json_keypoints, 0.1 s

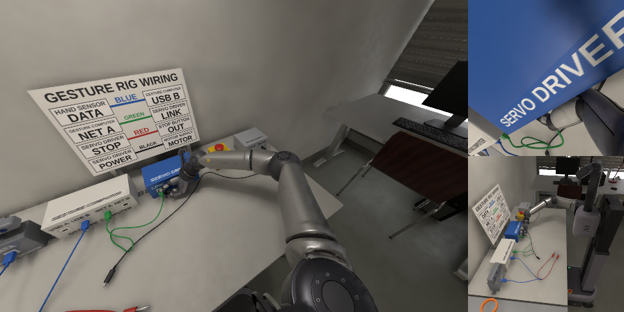R 557 20 42, 13 98 -13, -4 -13 -99, 8, tips 12 30 103, 18 51 105, 4 51 105, -9 36 47. Base. Camera 122 -44 557, 62 -37 -69, -51 -86 0
{"arm": {"points": [541.7, -98.3, 58.0, 557.4, 21.5, 55.9, 556.1, 17.8, 27.9], "thumb": [11.7, 30.2, 103.3], "index": [18.5, 51.0, 104.8], "middle": [4.0, 51.3, 105.0], "ring": [-8.5, 36.5, 46.9]}, "base": [0.0, 0.0, 0.000]}

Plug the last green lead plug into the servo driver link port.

{"arm": {"points": [541.4, -97.8, 58.0, 555.4, 21.6, 51.9, 554.5, 19.0, 32.1], "thumb": [16.5, 52.7, 93.4], "index": [17.2, 37.6, 99.7], "middle": [4.6, 39.8, 99.7], "ring": [-8.5, 36.6, 46.9]}, "base": [-0.1, 0.1, 0.000]}
